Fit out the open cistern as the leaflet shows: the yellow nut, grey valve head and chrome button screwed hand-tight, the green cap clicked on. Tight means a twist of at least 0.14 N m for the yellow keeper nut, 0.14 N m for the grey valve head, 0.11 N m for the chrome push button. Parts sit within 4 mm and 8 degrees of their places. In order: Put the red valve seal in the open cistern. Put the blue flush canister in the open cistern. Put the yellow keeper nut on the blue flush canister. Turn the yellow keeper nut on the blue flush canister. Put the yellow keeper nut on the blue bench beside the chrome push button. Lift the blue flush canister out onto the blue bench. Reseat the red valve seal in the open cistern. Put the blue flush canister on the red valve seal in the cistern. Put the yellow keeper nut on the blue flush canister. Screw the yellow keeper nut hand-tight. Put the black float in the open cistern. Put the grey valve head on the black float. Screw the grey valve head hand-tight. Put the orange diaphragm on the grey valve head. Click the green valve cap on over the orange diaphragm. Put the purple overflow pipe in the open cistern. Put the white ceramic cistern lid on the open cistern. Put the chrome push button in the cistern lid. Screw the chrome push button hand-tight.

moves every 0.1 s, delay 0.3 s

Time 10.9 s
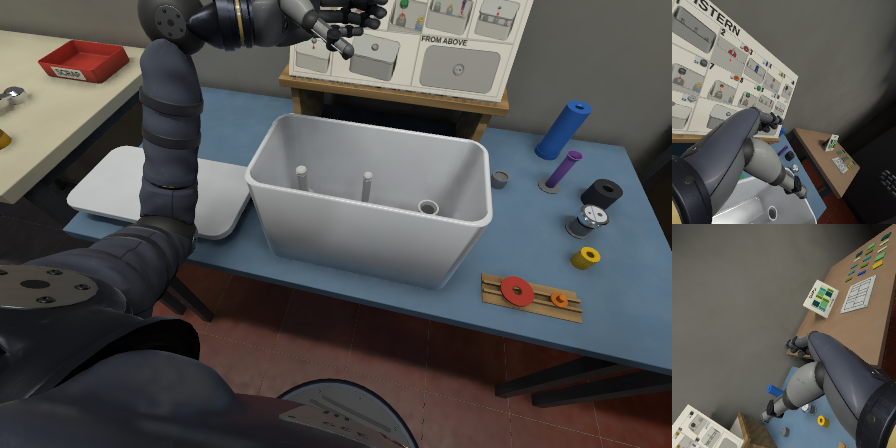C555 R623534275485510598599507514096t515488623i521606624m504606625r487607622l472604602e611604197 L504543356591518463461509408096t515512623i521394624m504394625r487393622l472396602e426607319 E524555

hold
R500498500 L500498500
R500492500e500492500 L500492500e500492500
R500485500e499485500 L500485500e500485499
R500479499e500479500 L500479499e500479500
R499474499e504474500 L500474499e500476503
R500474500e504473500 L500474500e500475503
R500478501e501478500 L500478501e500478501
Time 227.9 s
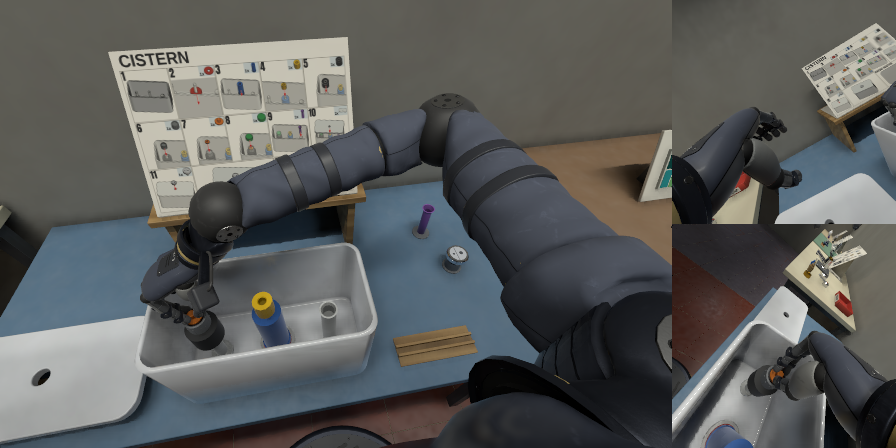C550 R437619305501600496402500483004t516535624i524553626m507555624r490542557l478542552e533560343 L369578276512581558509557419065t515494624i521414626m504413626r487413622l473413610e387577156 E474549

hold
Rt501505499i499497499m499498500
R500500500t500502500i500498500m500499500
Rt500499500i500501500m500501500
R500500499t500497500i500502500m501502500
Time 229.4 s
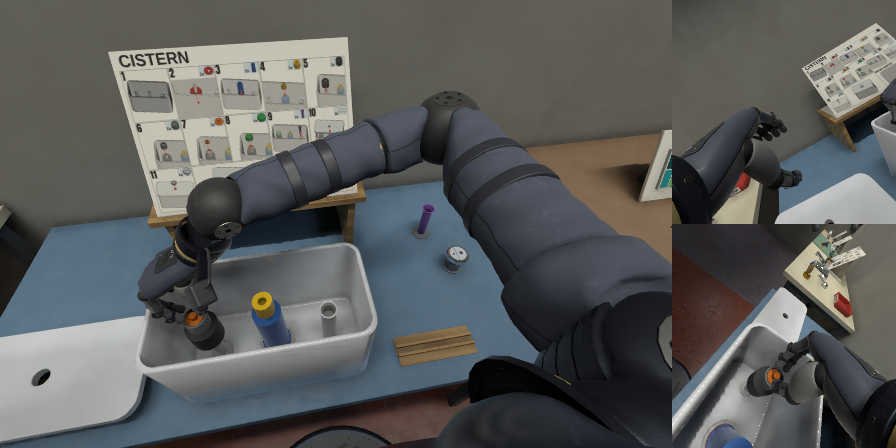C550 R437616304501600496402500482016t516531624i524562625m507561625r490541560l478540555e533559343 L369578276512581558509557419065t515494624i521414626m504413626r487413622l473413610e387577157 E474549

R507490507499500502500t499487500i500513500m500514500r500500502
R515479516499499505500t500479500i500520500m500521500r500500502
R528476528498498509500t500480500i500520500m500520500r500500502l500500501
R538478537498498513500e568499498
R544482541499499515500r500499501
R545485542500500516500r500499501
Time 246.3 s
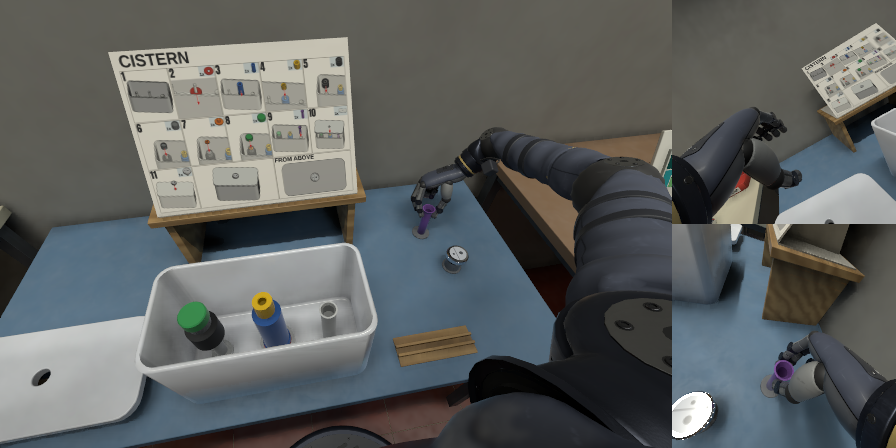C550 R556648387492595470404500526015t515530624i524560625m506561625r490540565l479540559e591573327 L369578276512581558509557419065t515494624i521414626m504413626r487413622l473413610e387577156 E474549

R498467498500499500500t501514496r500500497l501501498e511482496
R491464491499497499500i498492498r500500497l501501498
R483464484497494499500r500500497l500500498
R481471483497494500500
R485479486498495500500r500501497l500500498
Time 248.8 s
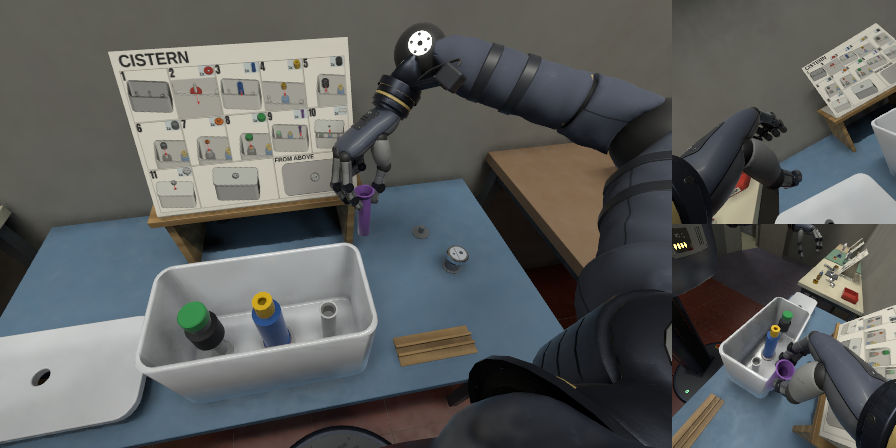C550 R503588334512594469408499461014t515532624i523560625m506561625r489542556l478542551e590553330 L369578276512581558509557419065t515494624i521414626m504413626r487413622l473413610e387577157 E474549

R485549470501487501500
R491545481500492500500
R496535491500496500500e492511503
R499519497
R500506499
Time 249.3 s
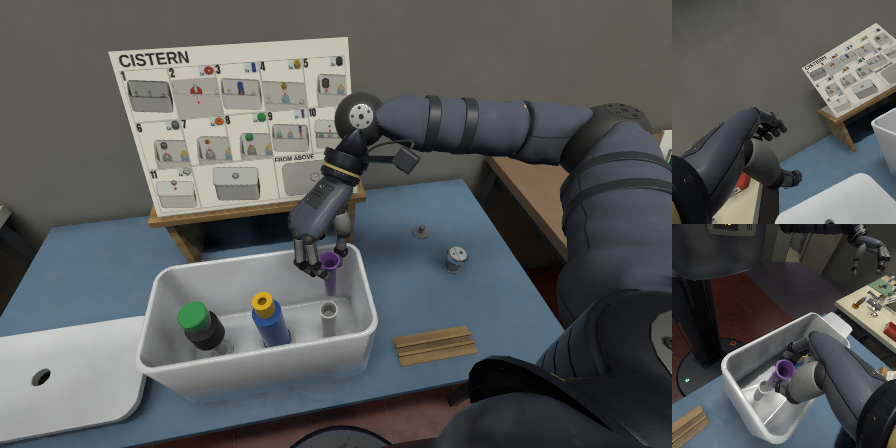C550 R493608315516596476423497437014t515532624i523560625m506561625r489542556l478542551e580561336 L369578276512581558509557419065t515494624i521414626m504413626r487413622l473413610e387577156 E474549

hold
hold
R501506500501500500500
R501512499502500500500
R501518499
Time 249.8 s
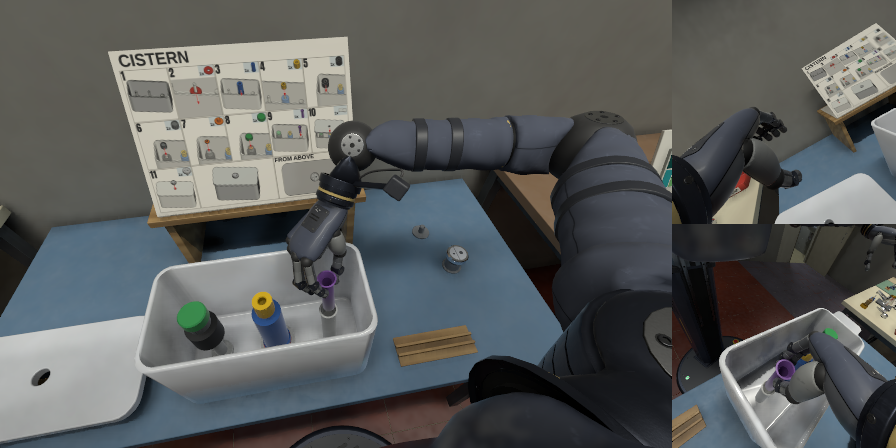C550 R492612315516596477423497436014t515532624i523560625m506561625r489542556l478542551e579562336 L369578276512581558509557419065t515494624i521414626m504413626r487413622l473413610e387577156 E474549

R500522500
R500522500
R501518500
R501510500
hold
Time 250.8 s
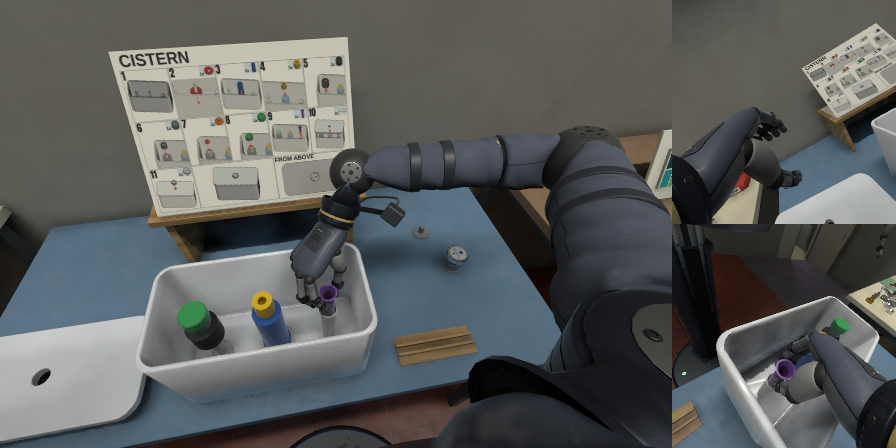C550 R492624315516596478423498436014t515532624i523560625m506561625r489542556l478542551e579567336 L369578276512581558509557419065t515494624i521414626m504413626r487413622l473413610e387577157 E474549

R500501500t500498500i500502500m500502500r500499500 L502527516507507510500
Rt500497500i500503500m500503500 L502530520506508512500
R500497500t500496500i500504500m500504500 L501529523506508514500
R501485500t500488500i500513500m500512500r500500503l500499501 L501528524505509516500
R501472501500502500500t500490500i500512500m500511500r500499504l501498505 L501527525503510517500
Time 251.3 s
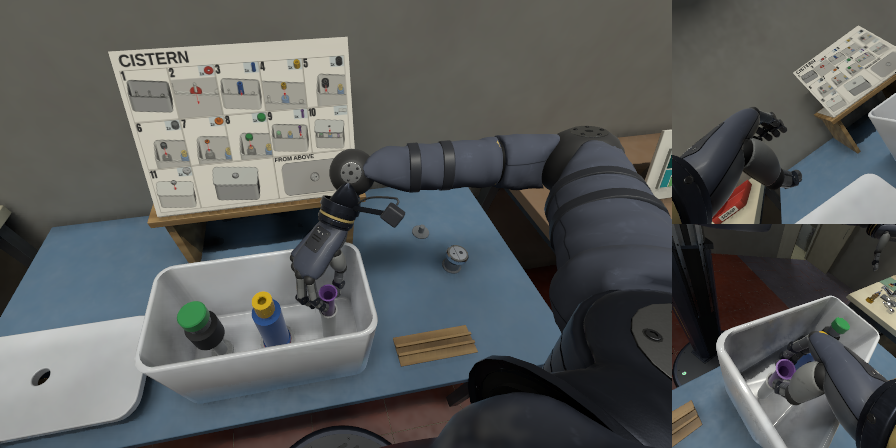C550 R492624314516596478423498436019t515529624i524562625m506564625r490542556l478542551e578567336 L370589283507575565491566425065t515494624i521414626m504413626r487413622l473413610e386583160 E474549

R500467507503511501500r500499507l500499504e516483495 L502525525502511518500
R501468514505522502500i500503500l500499502e526479489 L501523525502511519500
R502469522507530503500r500500504l500500502 L501522524501511520500
R502469527507533503500 L501522523500512520500e492513529
R503468532507534504500r500500502 L500521523500513521500
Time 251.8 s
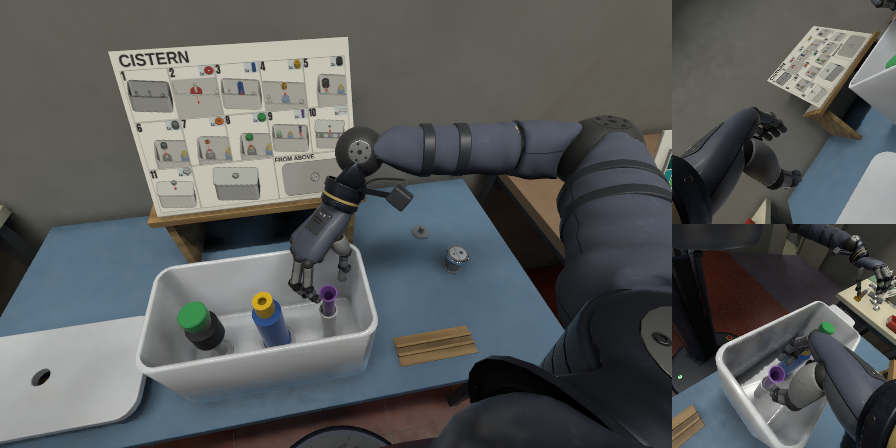C550 R493611318511597480414500449043t515518624i524576625m506576625r490540563l478540556e585560333 L370603297496572570457562434065t515494624i521414626m504413626r487413622l473413610e380590173 E474549

R503468534507534504500l500500502 L499522523500513521500
R503468534507533504500 L499522521499513520500
R504469533508532504500l501500501 L500521520499514520500
R504473531508532505500l501500501 L501520518498514519500
R504476528508530506500 L502519516498512517500
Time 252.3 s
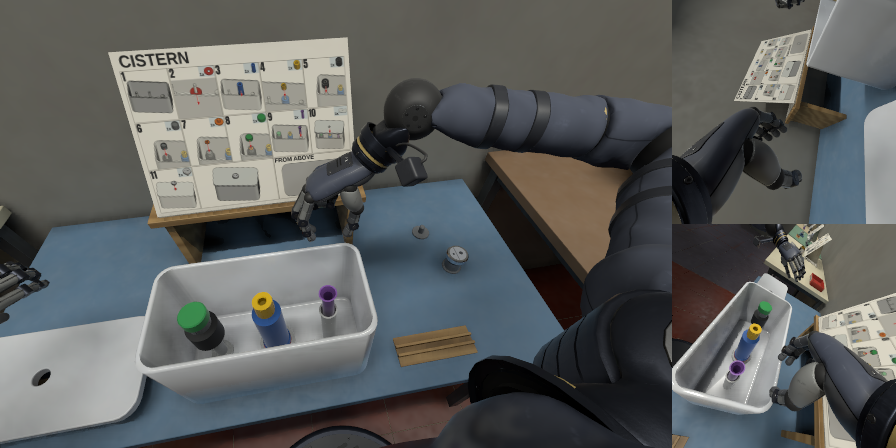C550 R493595335495600492400496509043t515518624i524576625m506576625r490540566l478540558e598553325 L369615309486568572423538448065t515494624i521414626m504413626r487413622l473413610e376596189 E474549

R504483520506524505500l500499501 L501515512498509513500
R503490512505518504500 L501510508498507509500
R501495505503510502500 L500505504
L500501501500501501500
hold
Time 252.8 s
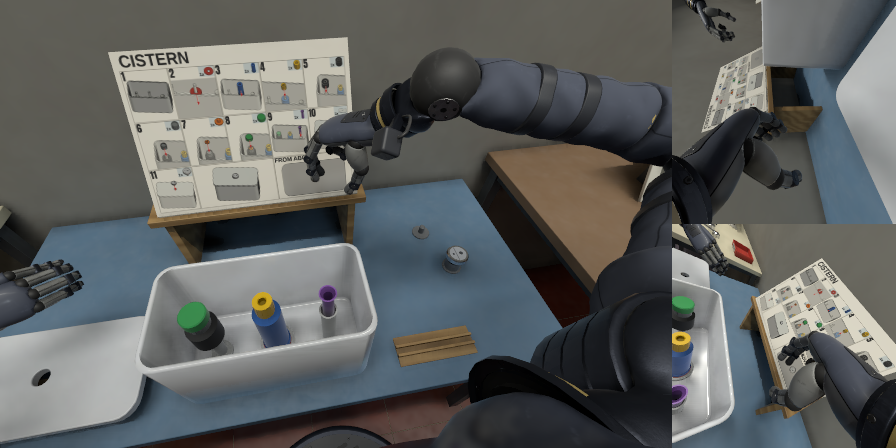C550 R495584348486599509417484553043t515518624i524576625m506576625r490540566l478539560e601551321 L370624317482566573407513465065t515494624i521414626m504413626r487413622l473413610e375599201 E474549

hold
hold
hold
R501501500
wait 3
B500500504
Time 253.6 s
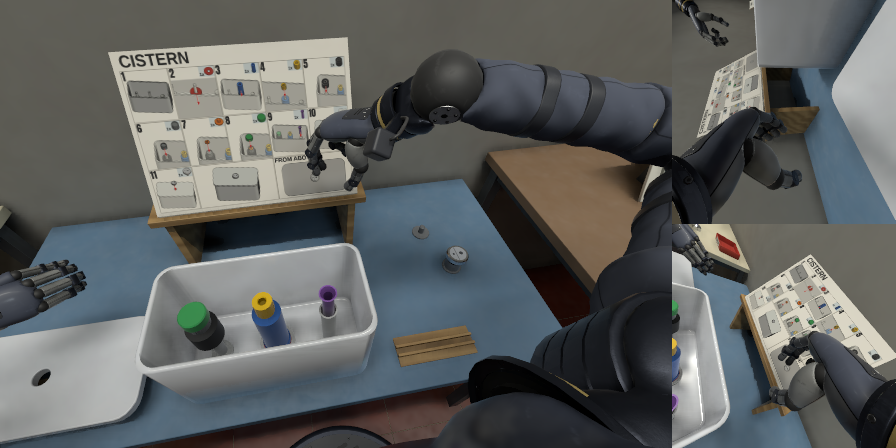C550 R495583349486599510418483555043t515518624i524576625m506576625r490540566l478539560e601551321 L370625317482566573407512466065t515494624i521414626m504413626r487413622l473413610e375599201 E474549

B500500514
B500500529
R498500499 L499500499 B500500543
B500500556
R498500499 L499501498 B500500565
B500500571
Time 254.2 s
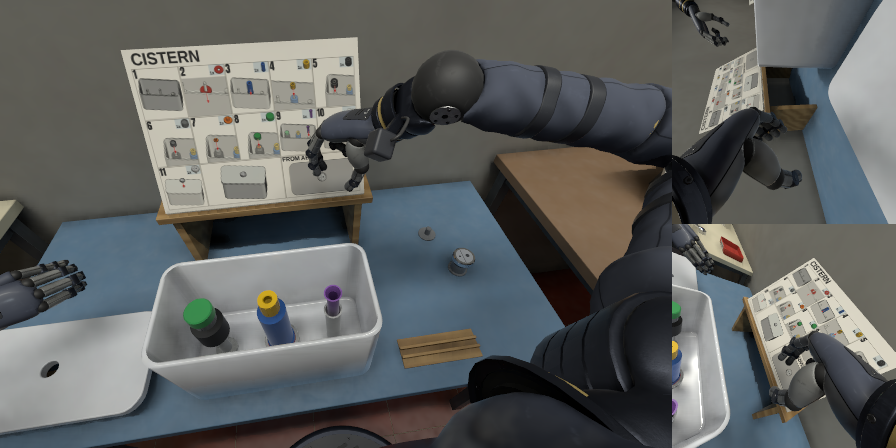C550 R495584348486599510418483555043t515518624i524576625m506576625r490540566l478539560e599551323 L369624317482566573407512466065t515494624i521414626m504413626r487413622l473413610e375599199 E474549

B500500573
L500499500 B500500572
B500500568
B500500560
B500500550
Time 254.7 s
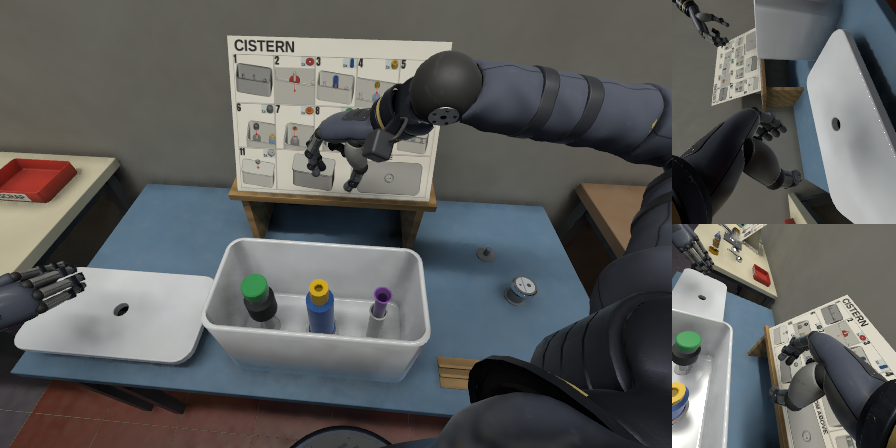C550 R495584348486599510418483555043t515518624i524576625m506576625r490540566l478539560e598551324 L370625317482566573407512466065t515494624i521414626m504413626r487413622l473413610e375599197 E474549

B500500537
B500500522
L501500501
R502500500 L502500502
hold
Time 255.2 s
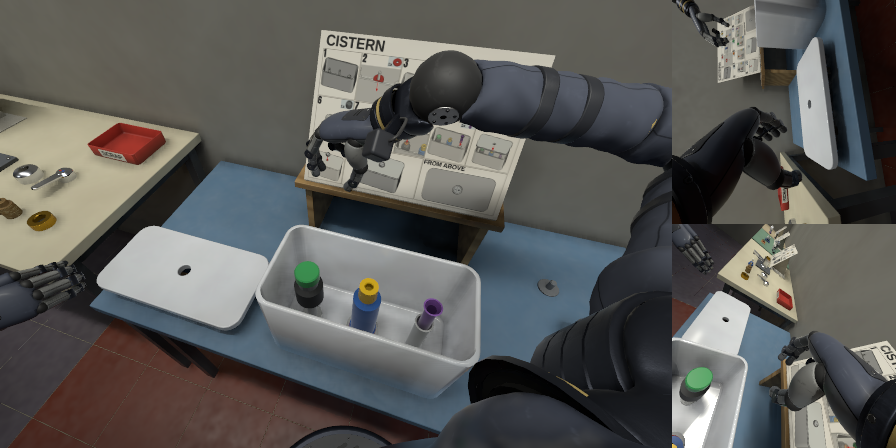C550 R495584348486599510418483555043t515518624i524576625m506576625r490540566l478539560e601551322 L370625317482566573407512466065t515494624i521414626m504413626r487413622l473413610e375599200 E474549

R501500500
hold
hold
R491506507496504498500t500494500i500506500m500506500 L500505501499506506500
R482512514491510497500t500489500i500511500m500511500 L501510503498514512500
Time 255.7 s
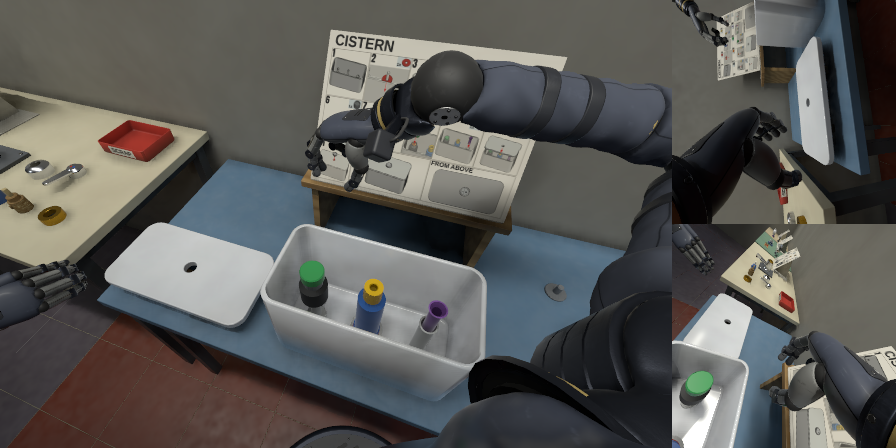C550 R495584348486599510418483555043t515518624i524576625m506576625r490540566l478539560e601551321 L370625317482566573407512466065t515494624i521414626m504413626r487413622l473413610e375599201 E474549

R471519521487514495500 L502514508498521517500
R465525525485518494500 L504515511499525521500
R462530523485520492500 L504511511499527523500
R462532519487521490500e437502528 L504507510499528523500
R462534516490522488500e433502523 L501505510499528523500
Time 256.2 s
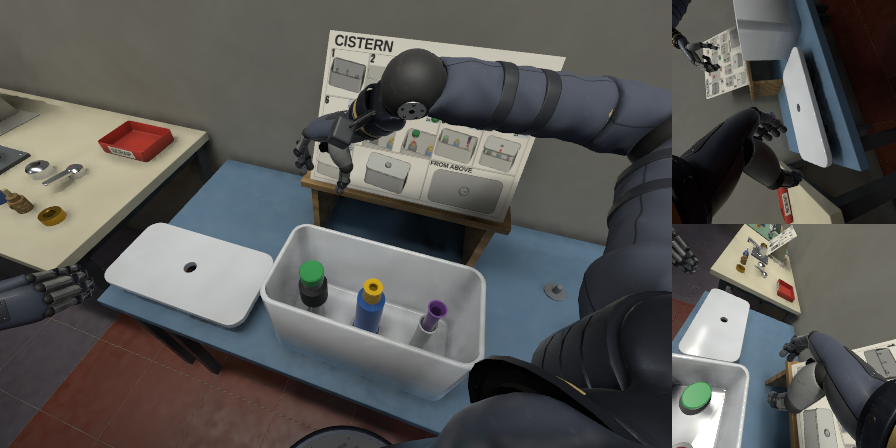C550 R486590354492600497427496569063t514508624i524586625m506586625r490540566l478539560e585551333 L371629320486565575401493488065t515494624i521414626m504413626r487413622l473413610e374599210 E474549

R462535513492523487500e431504517 L497507509500528523500
R463537511492524488500e432508511 L494509509499528523500
R464537508492524489500e434510504 L493510509499527523500
R467539505491523491500 L493511510499527523500
R469541502489522494500 L493512511499528523500
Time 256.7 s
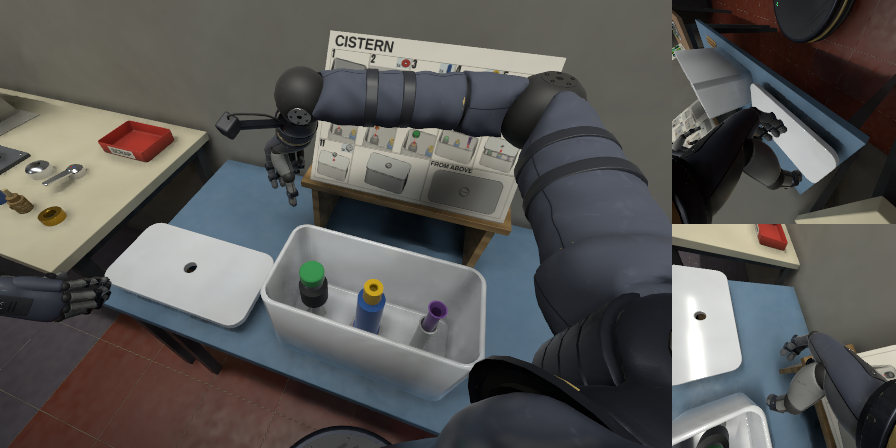C550 R467608363506597475463525589065t515507624i524587625m506587625r490540566l478539560e550554344 L372634325500562579420452537065t515494624i521414626m504413626r487413622l473413610e373595225 E474549

R472543499487522498500 L494513513498528522500
R475544497486521501500 L496514515497528522500
R479544496485521504500 L500514517497529521500
R483542496485520505500 L503513518497528519500
R488534497488516505500 L505511515498522515500
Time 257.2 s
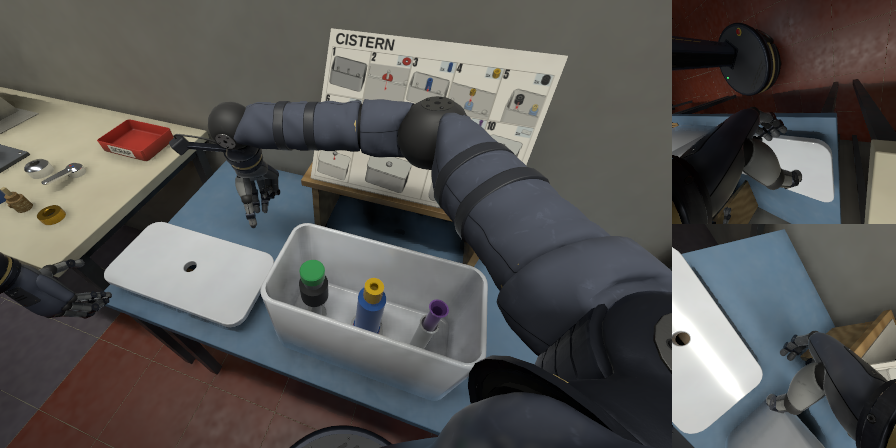C550 R450629363502588452505548588065t515507624i524587625m506587625r490540566l478539560e523565341 L368640331513566574474431567065t515494624i521414626m504413626r487413622l473413610e374591238 E474549

R493524498492512505500e492514493 L505508512499516511500
R497512499496507503500 L503505506499508506500
hold
hold
L501500500500500500500
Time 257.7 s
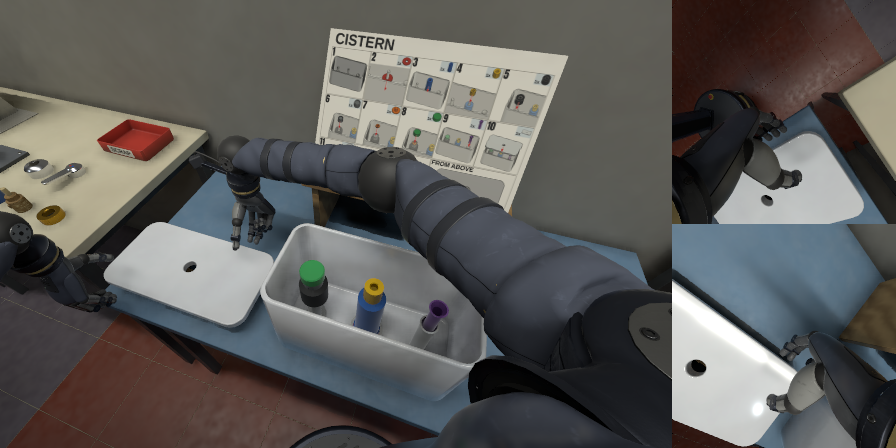C550 R442647361479574436524567570065t515507624i524587625m506587625r490540566l478539560e515577335 L370647338522574563523433570065t515494624i521414626m504413626r487413622l473413610e378589248 E474549

hold
hold
L500499500
R500499500
hold
hold
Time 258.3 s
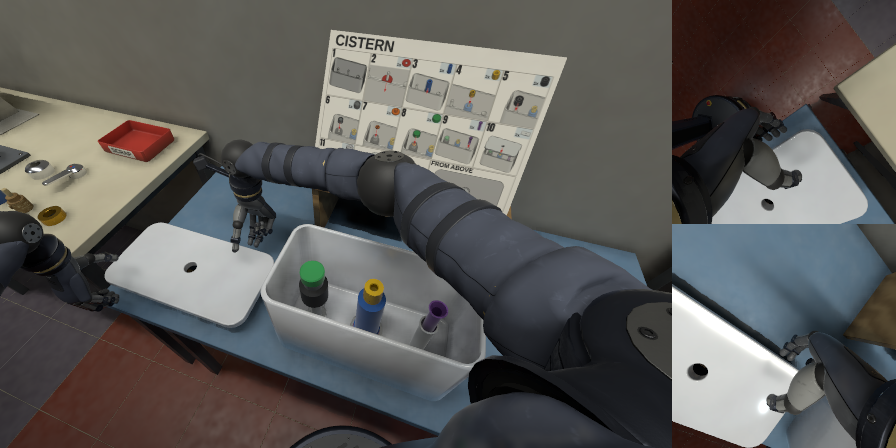C550 R442647361478574436524567570065t515507624i524587625m506587625r490540566l478539560e515577335 L370647339522575563524433570065t515494624i521414626m504413626r487413622l473413610e378590248 E474549

hold
R500510501 L501510500
R501520502501500501500 L501520501501500500500
R501524501 L501524502
R500521501 L500521501
R500513500 L500513499
R500505500500500500500
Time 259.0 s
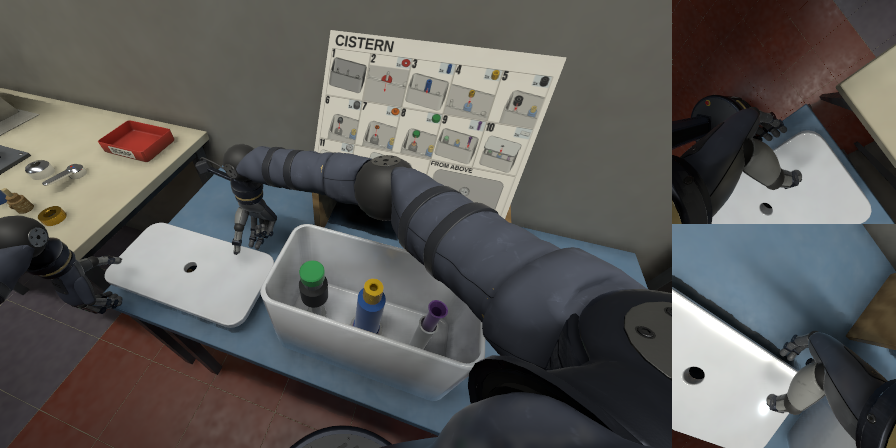C550 R442652362478574437524567571065t515507624i524587625m506587625r490540566l478539560e514580334 L371652339522574564524433570065t515494624i521414626m504413626r487413622l473413610e379592249 E474549

hold
hold
R500499498t500507500i500495500m500496500 L501500502t500495500i500502499m500504499r500504500l500501499
R500499497t500515500i500488500m500488500 L501500504t500487500i500510499m500512499r500512500l500508499
R499500497i500488500m500488500 L502499505t500487500i500511500m500512500r500512500
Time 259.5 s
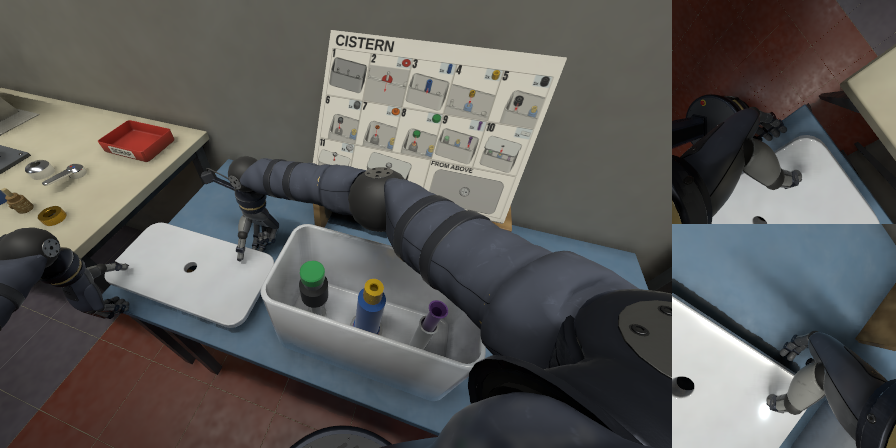C550 R442657362478574437524567570065t515507624i524587625m506587625r490540566l478539560e512582332 L371657339522574564524433570065t515494624i521414626m504413626r487413622l473413610e380593249 E474549

R499500497t500511500i500488500m500488500 L502499505t500489500i500512500m500512500r500512500l499506498
R499500497t500509500i500488500m500488500 L501500503t500491500i500512500m500511500r500513500l499509500
R500500498t500508500i500488500m500489500 L501500502t500491500i500512500m500512500r500513500l500513500
Rt500497500i500499500m500495500 Lt500494500i500511500m500510500r500500499l500512500
Rt502513496i499493497m500496497r500500499l501500499 Lt501486497i500505498m500501499r501505498l500504500
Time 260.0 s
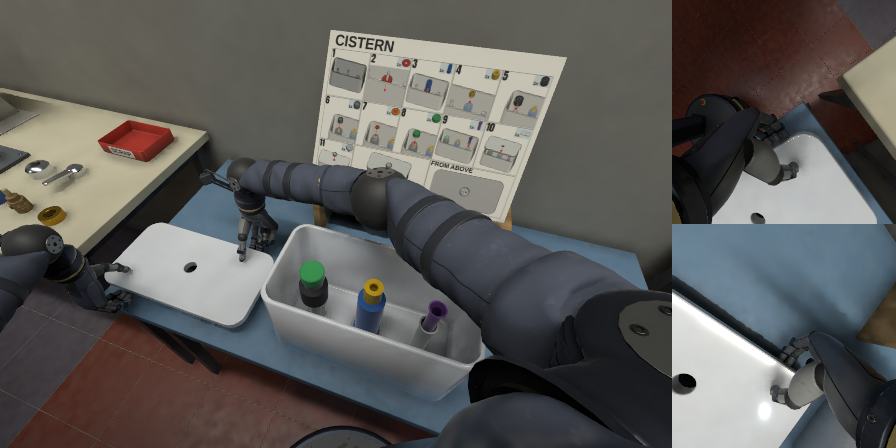C550 R441657360478574437524567570034t515523624i524571625m506572625r490540566l478539560e513582333 L371657341522574564524433570036t515479624i521427625m504428625r487428622l473422609e381593251 E474549

Rt503530489i497485494m499489494r500500497l501500497 Lt503470489i500513495m500503497r501507497
Rt505540482i497479492m499483491 Lt505459481i499520491m501507495
Rt505538484r500500497l501500497 Lt505462482m501509495
Rt505539483i498477493m499481492r500500497l501501497 Lt505460482i499525491m501514495r501509497l500503499
Lt505461482
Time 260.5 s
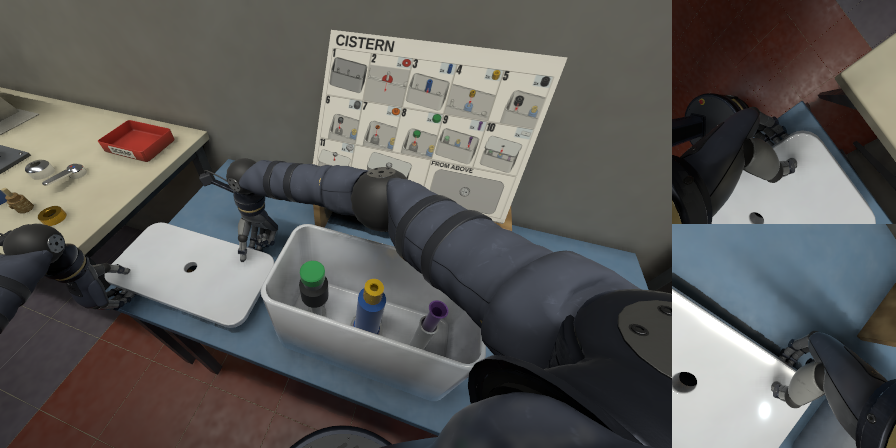C550 R441657360478574437524567570026t515527623i523568625m506566625r490540564l479539558e513582333 L371657342522574564524432569026t515473624i521433625m504433625r487431622l472434609e381593251 E474549

Ri497477492m500481491r500500497l500500498
Rl500500498 Lr500508498
Rr500501497l500500498 L501499499
hold
Rr500501498l500501499
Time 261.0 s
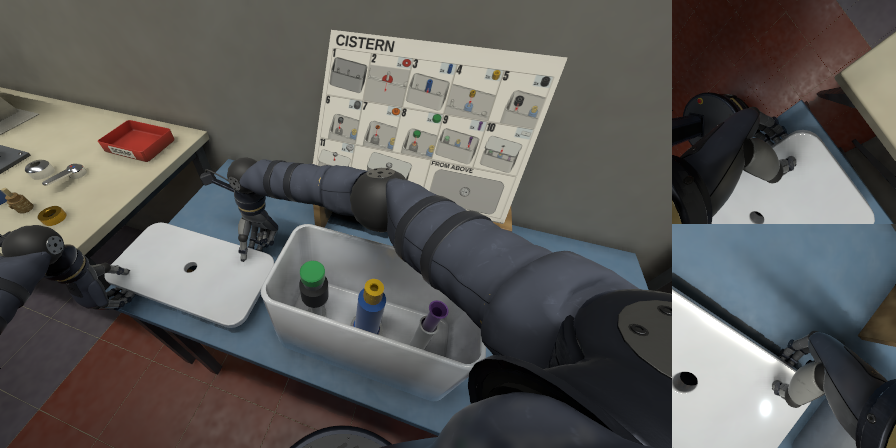C550 R441657360477573436524568569024t515528623i524567625m506565625r490540560l479540554e513582332 L371657341522573565524431569024t515473624i521434625m505435625r488431622l472435609e381593250 E474549

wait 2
R500495500r500501499l500501499 L501494499
R500489500 L501489499
R500481500 L500481500
R500472500t504535483i496476491m498479490r499501499 L500472499r501510497l501502500
R501463499 L502462497
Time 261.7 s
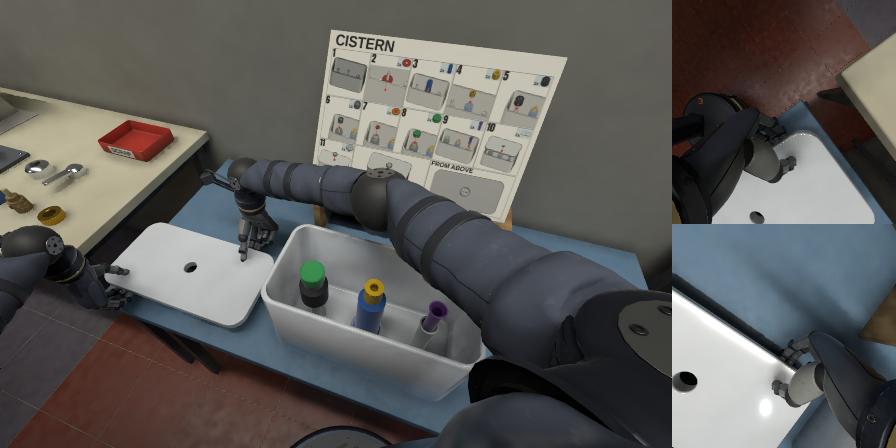C550 R442657359478573435524568569023t515529623i524567625m507566625r490542557l478541551e514582332 L372657341522573565524432569023t515472623i521433625m505434625r487431622l472435609e381593249 E474549

R502454500t504532485i496474491m498478489e510477511 L502454496
R501451501e510476510 L501451497
R501453501e508477508 L501453498
R502456500e506478507 L501455498
R502454500e506477506 L501455497
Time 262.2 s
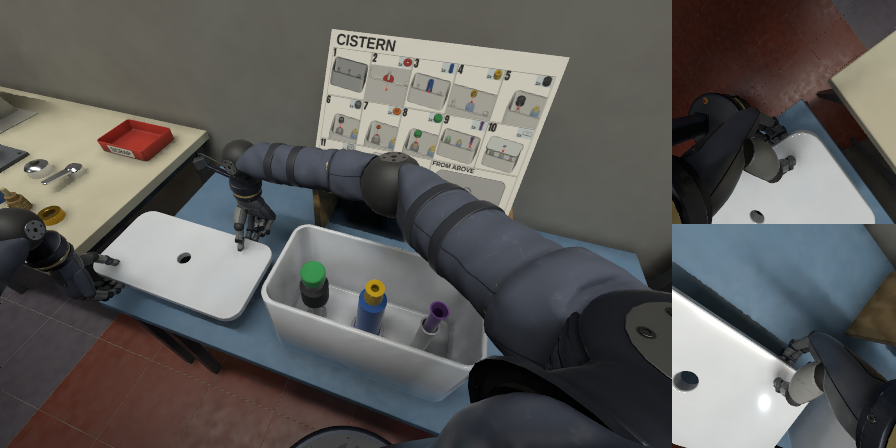C550 R442641359478573435524568569021t515532622i523569626m508567626r490543556l478542551e519574336 L372641341522572565524431568023t515472623i521433625m505434626r487430623l473435609e377587248 E474549

R503454499e506478505 L502455496
R505455498e506478505 L504455496m500514493
R510456496e511478506 L509455494
R517458494t505531486i497473490m497477488e518480507 L516458492
R527463491e529484508 L526463489
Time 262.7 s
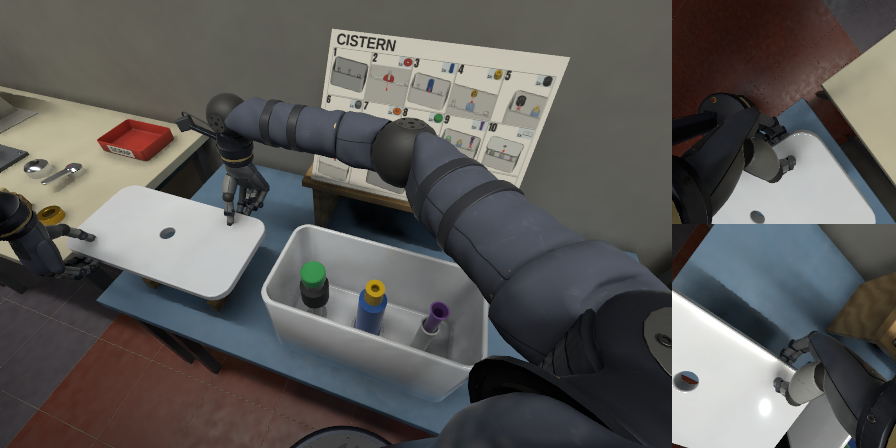C550 R442620360477573435524568569021t515532622i523569626m508567626r490543556l478542551e522563339 L372620341522572565524431568023t515471623i521433625m505434626r487430623l473435609e374578249 E474549

R536471488e539489507 L535470486498500501500e497488501
R542482486503499500500e545494506 L541481484e495485497
R545488486e548496503 L544488483e497488499
R546494484503500499500e548500500 L545495481e500497501
R546496484e548500497 L545497482498500500500e500494503
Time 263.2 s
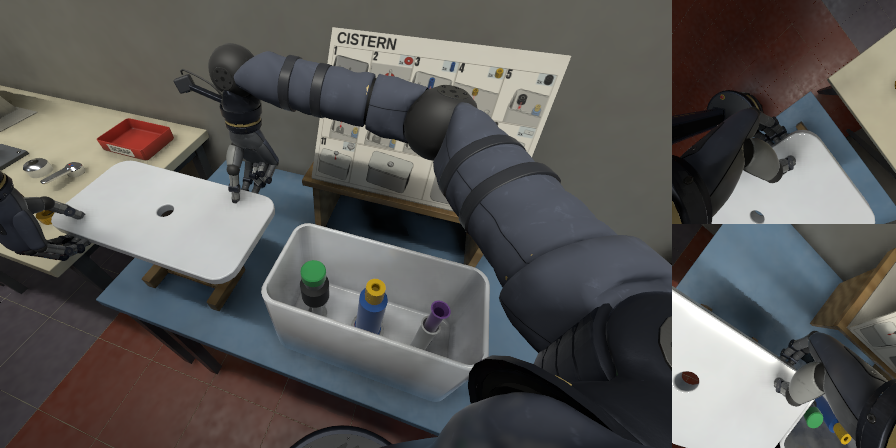C550 R454603356477573436523568569021t514532622i523569626m504567626r490543556l478542551e539557343 L384603337522572566524431568023t515471623i521433625m504434626r487430623l473435609e372572248 E474549

R547498484e547500494 L545498482e501494505
R547497485503499500500e547499491 L545498482e504498509
R547497485e546498489 L546498482498500501500t506463483m500515493r501511496e505496512
R546497485e544498486 L546498482e505492514
R546497485503500499500e544498483 L545498482e508494517
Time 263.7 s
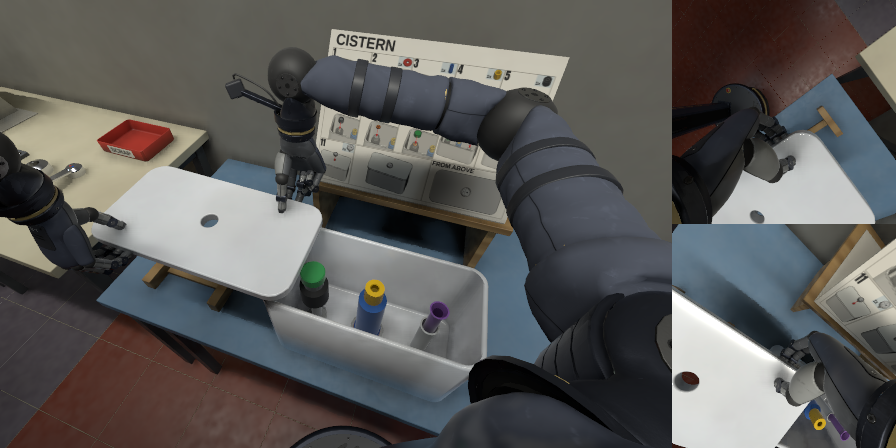C550 R477603348477574436523568570021t514532622i523569626m504567626r490543556l478542551e564558341 L408603329522572566525430567023t515471623i521433625m504434626r487430623l473435609e372572248 E474549

R546497484e543497480 L545498482e512500520
R546497484e543496477 L545498482e513496522
R546497485503500499500e542496474 L545499482498499500500e514489524
R546497485e541496470 L545499482e517492526
R546498485503500499500e540495467 L545498482e521495528
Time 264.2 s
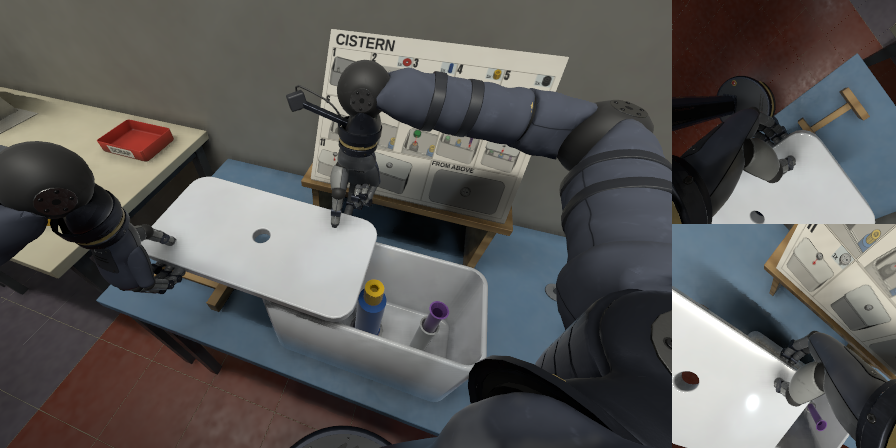C550 R501604340477574437522567571021t514532622i523569626m504567626r490543556l478542551e588558331 L431603321521571567525430567023t515471623i521433625m503434626r487430623l473435609e376570256 E474549

R545497485 L545498482497500500500e522487529
R545497484503499499500 L544499482e525487529
R545497484 L544499482498500500500e529493529
R544498485503500499500t506530487m501476487 L543498482e532497528
R537497488 L536498485e529491524
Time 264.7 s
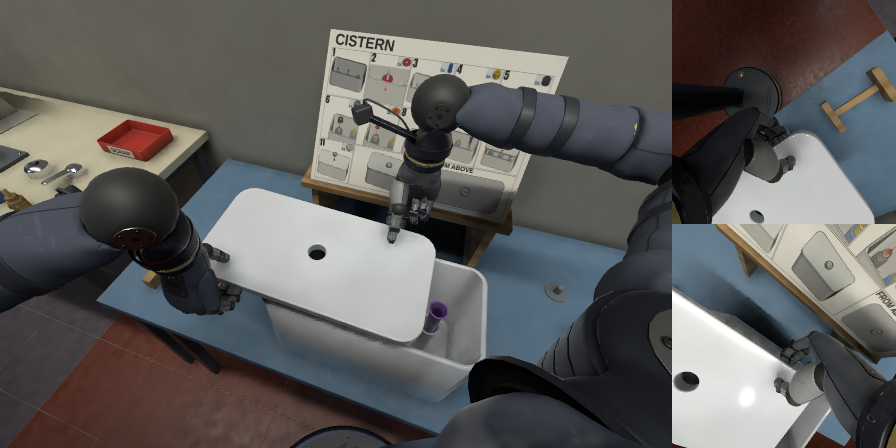C550 R525605332476574438522567571021t514532622i523569626m504567626r490543556l478542551e609555313 L455604314520571568525429566023t515471623i521433625m503434626r487430622l473435609e386566270 E474549

R527496491 L527498488e523485518
R513496495 L514498492497500500500e512488510
R503496498 Lt507463483i499526490l499501500e506495504
hold
hold
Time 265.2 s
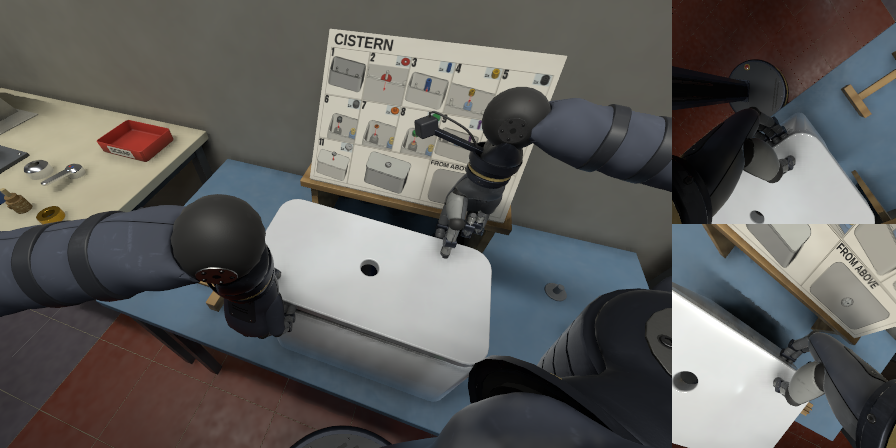C550 R543605326476575438522567571021t515532622i524569626m509567626r490543556l478542551e619553295 L473604307520570569526429565023t515471623i521433625m503434626r487430622l473435609e397561280 E474549

R500497499 L500499498496500499500t507464484l501502500
R500499498502501499500 L500502498495500499500
R499501498 L499504498
R498502499502500499500 L499504498
R499501499 L499503497
